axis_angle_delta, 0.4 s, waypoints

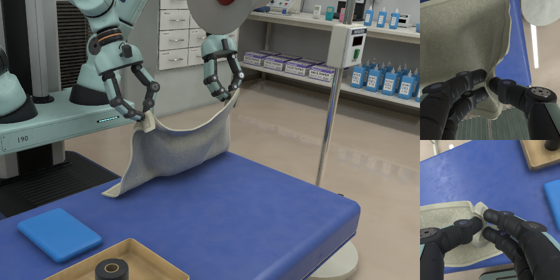R 615 -88 239, 44 9 -89, -28 -93 -23, 0, tips 0 -23 174, 15 -1 176, -15 -2 176. L 617 255 239, 44 -10 -89, 32 94 5, 0, tips 0 9 175, 15 -13 178, -15 -12 178. Camera 1395 -732 569, -60 71 -36, 74 66 7

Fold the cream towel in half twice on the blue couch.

right position: 7.8 -0.1 -7.4; rotation: 0.45 -0.76 -0.47 0.4; thumb: 0.0 2.1 -0.9; index: 0.0 -1.6 -0.9; middle: 0.0 -1.6 -0.9
left position: 7.8 0.0 -7.4; rotation: 0.64 -0.73 -0.23 0.6; thumb: 0.0 -2.4 -1.4; index: 0.0 2.3 -1.1; middle: 0.0 2.1 -1.1
